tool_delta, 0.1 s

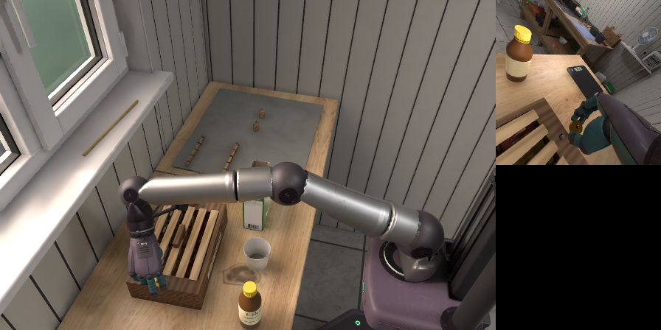R -225 929 560, 0 100 0, 21 0 -98, 19, tips 16 29 124, 24 61 126, 5 65 125, -10 43 56, -22 41 51. Base. Camera 1052, 0 69 72, 100 1 0

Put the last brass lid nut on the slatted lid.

R502498500500500500485t499511497i499494498m500495498r500500500l500500500
